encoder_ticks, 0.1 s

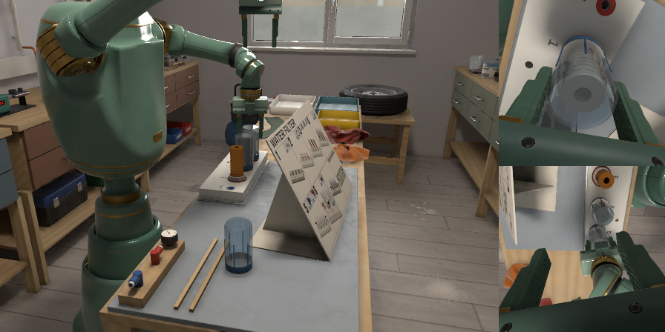R joints 128 2 -99 68 -97 118 100, 461 24 443, 0 0 -100, -97 -26 0, 67. L joints 76 42 -84 116 109 -109 -151, 402 163 142, 0 0 -100, 98 20 0, 58. Torso joints 380. Base. Camera 707 -1131 539, -22 91 -36, 97 23 0
3504,2071,922,2818,949,3391,3185,67,2913,2526,1087,3364,3289,809,335,58,380,0,0,2048

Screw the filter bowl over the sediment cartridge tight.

3504,2071,922,2819,950,3391,3185,67,2913,2525,1086,3364,3288,809,335,72,380,0,0,2048
